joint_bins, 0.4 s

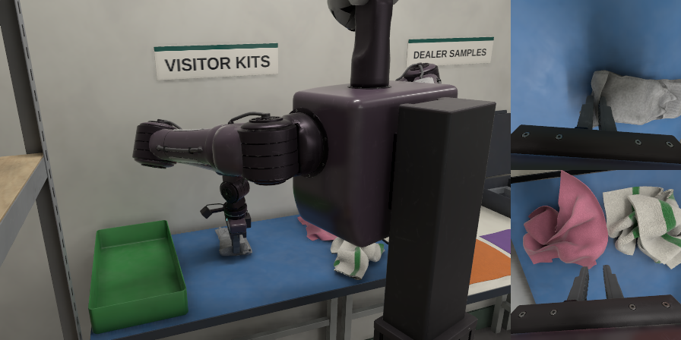R joints 110 55 -122 119 -72 3 78, 409 -240 131, 0 0 -100, -95 30 0, 22. L joints 85 21 -111 90 -61 -11 46, 493 48 27, 15 -6 -99, 91 -38 16, 7. Torso joints 750. Base. Camera -468 620 628, 79 -54 -30, -57 -82 -3

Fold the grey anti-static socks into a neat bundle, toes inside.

128 128 128 128 128 128 128 52 139 136 137 147 105 141 140 16 128 128 128 128
